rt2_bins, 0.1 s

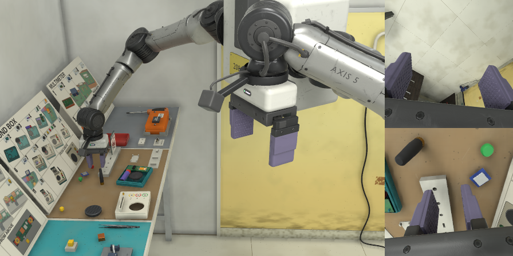R 414 -483 51, 0 0 -100, 89 -45 -1, 34. L 367 441 531, 0 0 -100, 0 -100 0, 94. Base. Camera 737 947 847, -40 -81 -42, -89 46 -2

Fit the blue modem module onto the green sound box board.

0 136 124 128 127 127 156 163 128 128 128 128 128 128 0 128 128 128
